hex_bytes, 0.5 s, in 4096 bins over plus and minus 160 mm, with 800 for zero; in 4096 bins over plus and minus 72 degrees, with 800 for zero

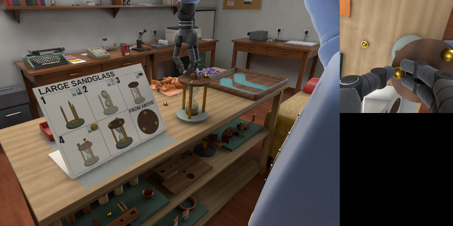R 66 273 1006, -1 100 0, 77 1 -64, 10, tips 0 -14 176, 15 16 177, -15 20 177. Base. Camera 493, 0 44 90, 100 1 0

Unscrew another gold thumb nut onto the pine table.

7E380E8047F37FA39CFFF80080080080081580B800800800800800800
